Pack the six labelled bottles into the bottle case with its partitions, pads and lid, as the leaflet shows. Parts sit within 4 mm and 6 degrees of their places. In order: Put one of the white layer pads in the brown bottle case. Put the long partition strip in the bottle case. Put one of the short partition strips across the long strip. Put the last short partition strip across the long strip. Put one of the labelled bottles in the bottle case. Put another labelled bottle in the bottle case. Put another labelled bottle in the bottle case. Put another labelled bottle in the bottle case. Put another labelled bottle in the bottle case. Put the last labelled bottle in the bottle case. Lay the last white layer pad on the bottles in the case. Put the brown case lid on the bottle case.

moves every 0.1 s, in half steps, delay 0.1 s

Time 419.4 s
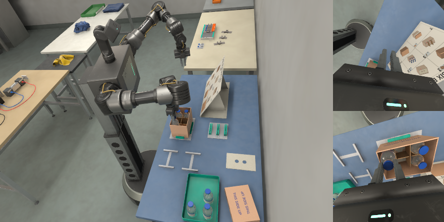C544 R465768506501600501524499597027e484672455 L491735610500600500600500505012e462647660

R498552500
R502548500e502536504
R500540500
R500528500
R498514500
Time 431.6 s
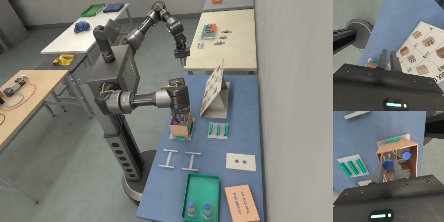C544 R479770502501600501403500524027e483672449 L491735610500600500600500505012e462647660

R500540500
R500530500
R500514500500500500500
R500506500500500500515
R498502500500500500506
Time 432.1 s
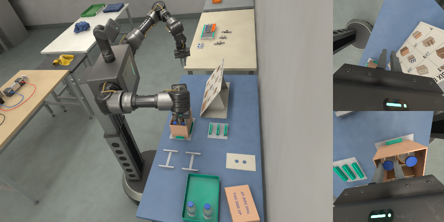C544 R479779502500600501403500524027e483679450 L491735610500600500600500505012e462646660

hold
hold
hold
hold
hold
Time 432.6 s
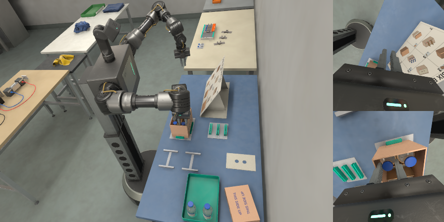C544 R479780502500600501403500524033e483679450 L491735610500600500600500505012e462646660

hold
hold
R500474498
R500448496498500500511
R501430482498502500500
